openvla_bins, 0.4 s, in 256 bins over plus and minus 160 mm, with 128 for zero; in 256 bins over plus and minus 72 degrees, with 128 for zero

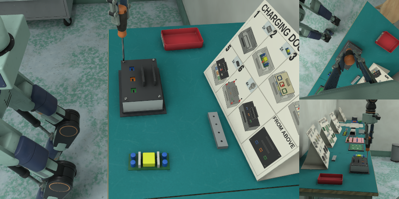R -86 -249 841, 0 69 73, 58 -59 56, 31. Base. Camera 687, 0 -68 -74

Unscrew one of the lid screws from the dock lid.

128 122 122 129 155 156 0 128 128 128
